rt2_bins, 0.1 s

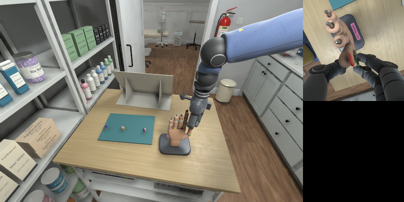R 603 -220 1064, 3 1 -100, 83 -56 2, 6, tips 0 -15 177, 15 16 178, -15 10 176. Camera 142 -9 1569, 79 -2 -61, -3 -100 0

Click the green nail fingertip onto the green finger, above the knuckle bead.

0 128 128 128 128 128 128 255 128 128 128 128 128 128 128 128 128
